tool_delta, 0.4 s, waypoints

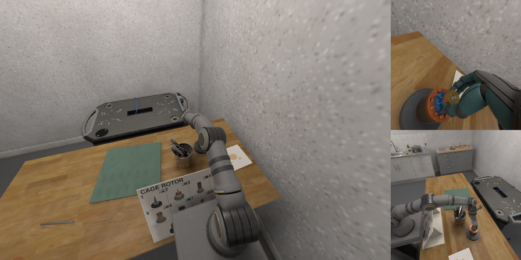R 52 670 622, 0 100 0, 99 0 14, 28, tips 14 18 105, 20 58 106, 5 59 105. Base. Camera 816, 0 71 71, 100 0 0

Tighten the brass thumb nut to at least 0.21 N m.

R500500501500500430512t499493500i500508500m500506500 B500500500
